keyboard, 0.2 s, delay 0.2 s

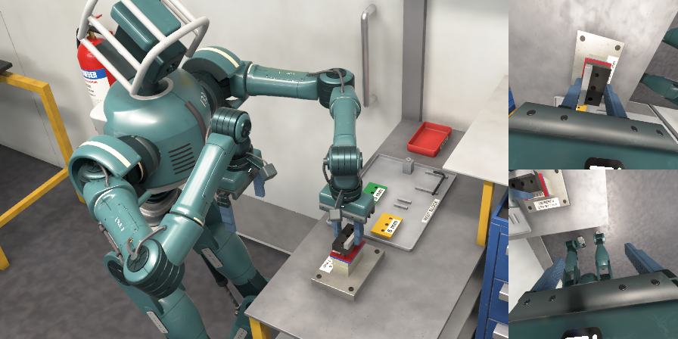R -124 859 1006, 0 100 0, -50 0 -87, 110. L 88 1001 1047, 0 100 0, -83 0 56, 40. Base. Camera 1117, -7 60 80, 99 12 0

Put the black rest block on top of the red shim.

L> a1 f3 w1 e1 x8
